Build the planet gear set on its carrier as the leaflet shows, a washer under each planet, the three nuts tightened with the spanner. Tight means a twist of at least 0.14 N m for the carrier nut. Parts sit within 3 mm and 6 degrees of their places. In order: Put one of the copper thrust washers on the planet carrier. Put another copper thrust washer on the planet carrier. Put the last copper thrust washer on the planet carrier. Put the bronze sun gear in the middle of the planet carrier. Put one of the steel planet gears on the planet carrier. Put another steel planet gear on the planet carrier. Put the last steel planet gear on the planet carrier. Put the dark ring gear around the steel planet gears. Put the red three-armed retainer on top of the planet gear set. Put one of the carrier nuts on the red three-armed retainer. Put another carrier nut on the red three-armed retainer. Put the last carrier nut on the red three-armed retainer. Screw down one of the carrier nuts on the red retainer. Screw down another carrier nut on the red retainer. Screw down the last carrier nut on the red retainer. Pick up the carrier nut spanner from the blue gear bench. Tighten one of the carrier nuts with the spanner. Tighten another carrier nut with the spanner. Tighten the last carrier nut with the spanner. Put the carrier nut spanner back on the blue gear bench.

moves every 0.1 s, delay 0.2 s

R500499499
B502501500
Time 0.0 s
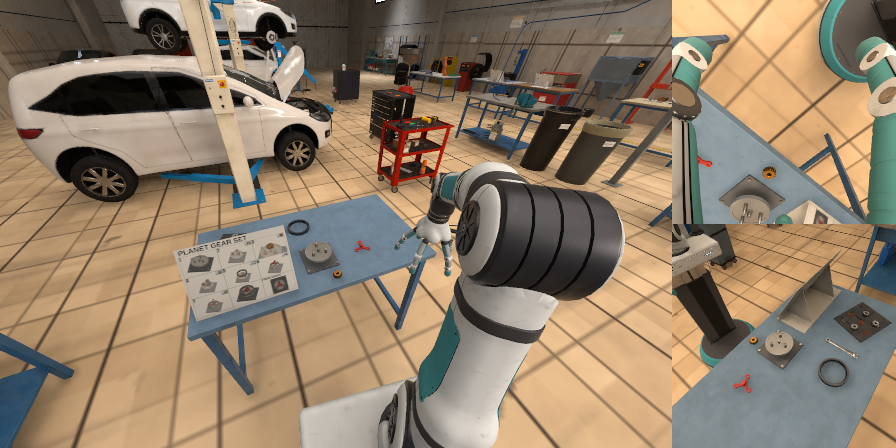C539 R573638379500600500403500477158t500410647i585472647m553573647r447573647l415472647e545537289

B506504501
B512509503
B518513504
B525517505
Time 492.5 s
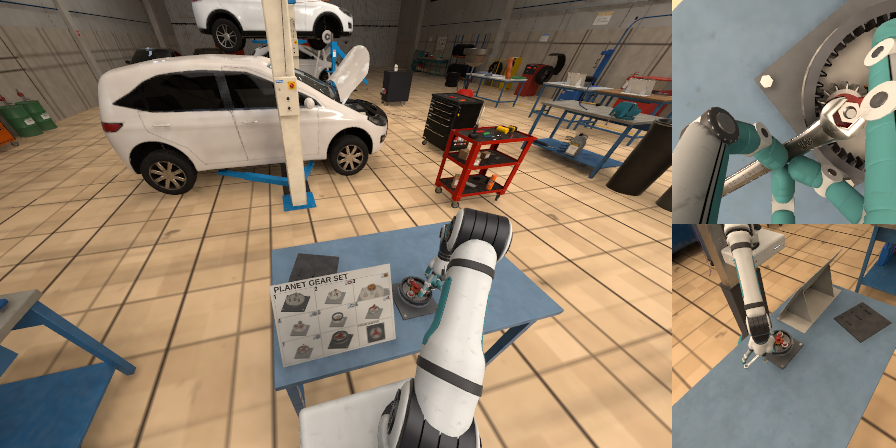C539 R606702392498597476481523595007t500490630i597468642m506510633r492510633l407470644e571578334

R498499499500496500500
R497500501500492500500
R498500500500494500500
R499499499t500501500r503497497
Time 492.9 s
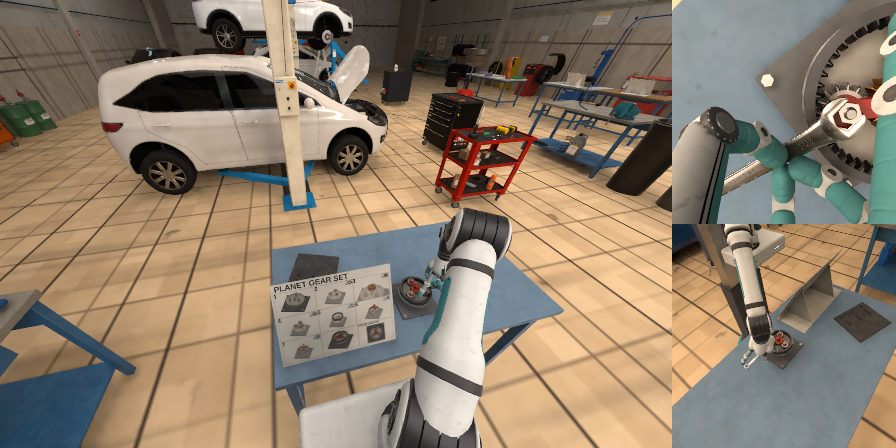C539 R605702392499597476477523595007t500490630i605466637m506510633r492510633l402468640e571578335

Ri498501501m498496497l503501501
Ri497501502r503497497l505502503
Rt500501500i496501503m498496497l506502503
R501499500i494502504l505502503
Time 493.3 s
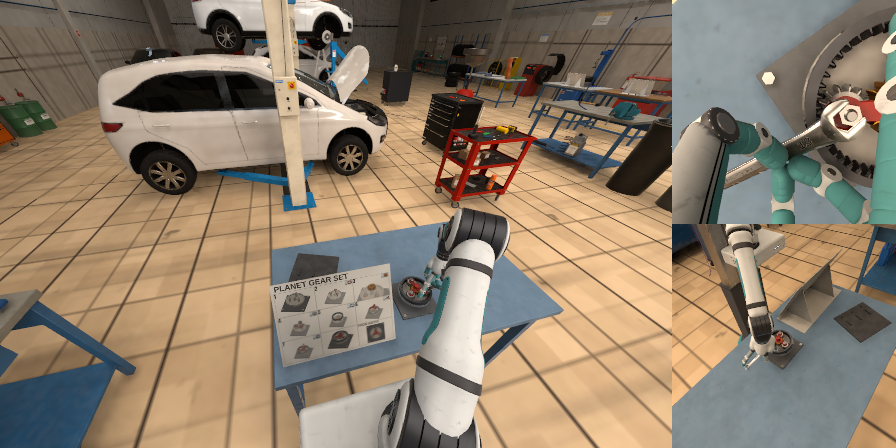C539 R605702393500597476474523594005t500491630i603467637m506509633r492509632l403469641e571578335

R504498501r504497497l504501502
R507497502i498501502
R510497504i497501501l502501501
R513497507501504499500
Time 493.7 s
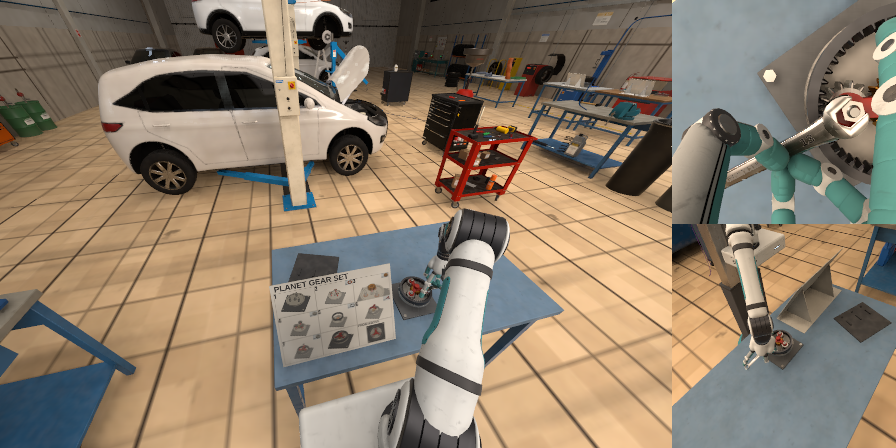C539 R607702393499597475474524594003t500492629i597468641m507508632r494508632l409470644e571579335

R516498509501508499500
R520499512501511499500i496501502m497498498
R523499514502514499500i494502503
R525499515502515498500t500500503i517496488m498500501r502500502l477492484
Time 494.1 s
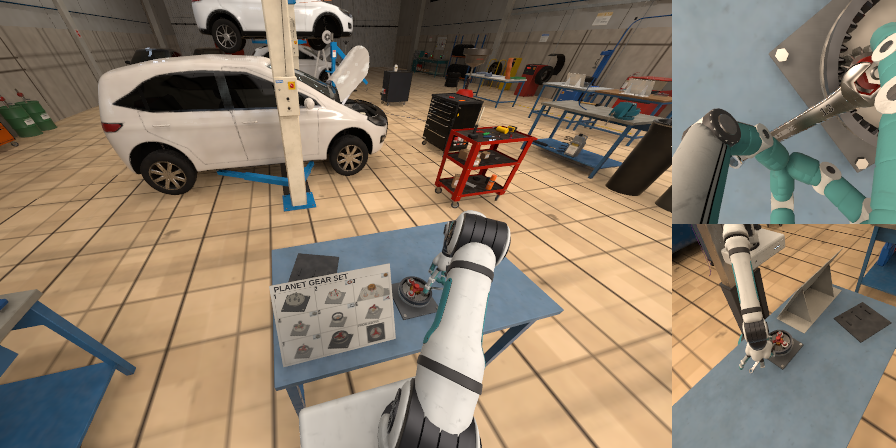C539 R613702397499597476482523596001t500491630i595469642m507506631r494506631l410471645e574583336

R524501514502515498500t500502503m497498502r503499502
R519503511502514498500m496497502r503498502
R514504508502513498500t500504501i505498495m495496502r504496502
R509506506503514498500t500502498i501499499m496498496r504498497l499500499
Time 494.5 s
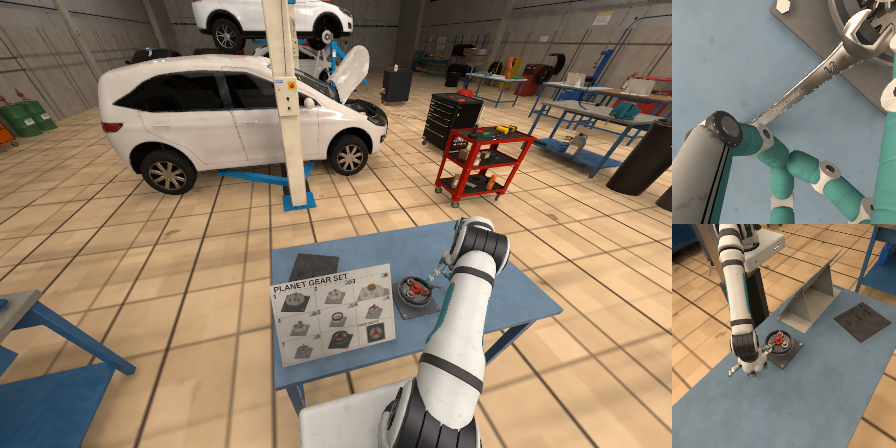C539 R624702404495598479506521598000t500492633i611464631m506506635r494506634l389464631e580595338

R506508504503516498500t500505496i497501502m494496494r506496495l504501503
R504510503502517498500t500506495i495502505m494495494r506495495l506502505
R503512502502517498500i494502505l506502505
R502513502503517498500i494502505l506502505
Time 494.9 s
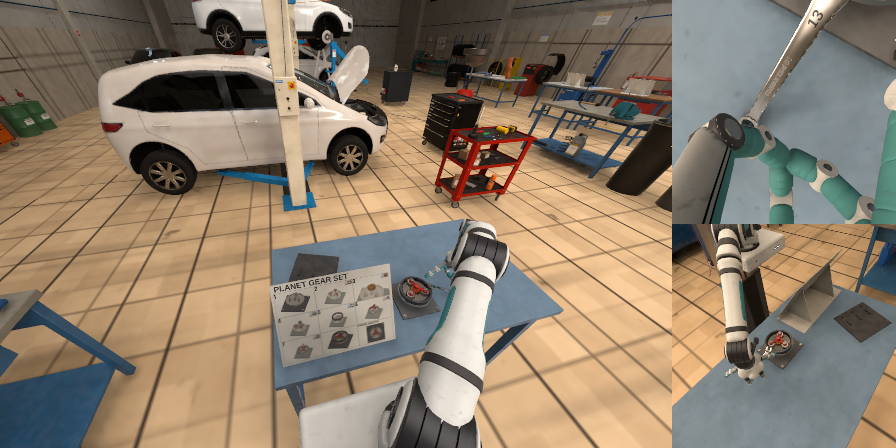C539 R627706407494598483527518595000t500494633i609465632m506505635r494504634l390464631e582599339

R502513502503517498500i494502505l506502505
R502513502502517498500i494502504l506502504
R502513502502517498500i495501504l506502504
R502512502502515498500l506502504
